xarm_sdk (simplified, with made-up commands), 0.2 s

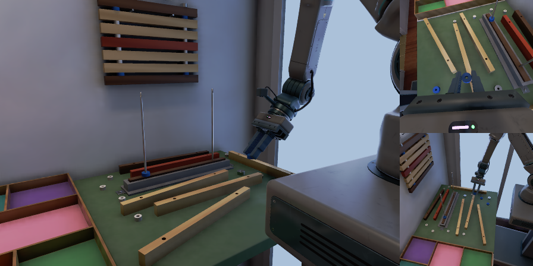R 458 13 104, 6 66 -74, 100 -9 0, 23. Base. Camera -103 461 315, 87 -45 -21, -46 -89 -1
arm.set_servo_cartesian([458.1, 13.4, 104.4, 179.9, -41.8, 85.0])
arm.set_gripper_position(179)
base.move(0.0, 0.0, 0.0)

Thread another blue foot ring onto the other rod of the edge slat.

arm.set_servo_cartesian([492.4, 11.0, 141.7, 179.9, -41.8, 84.4])
arm.set_gripper_position(146)
base.move(0.1, 0.0, 0.0)
